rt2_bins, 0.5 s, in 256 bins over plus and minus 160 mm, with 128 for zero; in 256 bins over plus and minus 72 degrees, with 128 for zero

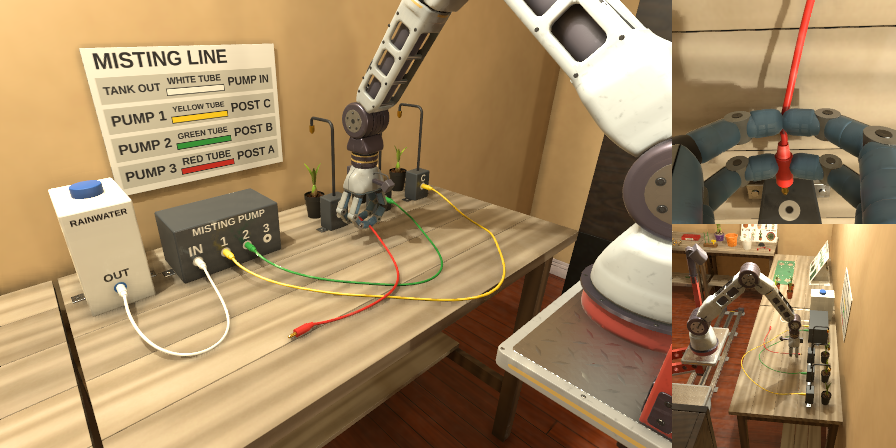R 846 44 41, 3 0 -100, 0 100 0, 0, tips 19 -7 131, 18 6 131, -18 11 130, -18 -12 130. Base. Camera 205 622 443, 72 -56 -42, -62 -78 -2

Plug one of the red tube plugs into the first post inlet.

0 140 130 124 128 128 128 255 128 128 128 128 128 128 128 128 128 128 128 128 128 128 128
